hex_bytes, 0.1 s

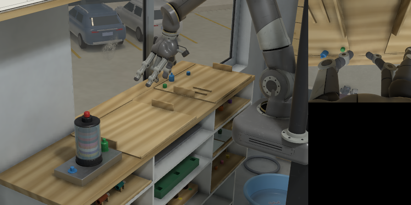R 35 723 1969, -16 98 11, -61 -1 -79, 36, tips 0 -31 176, 30 125 157, 0 29 178, -30 124 157. Base. Camera 812, 0 39 92, 100 -1 0

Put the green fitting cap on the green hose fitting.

79C74A82C81180986DC28800800800800800800800800800800800800800800800
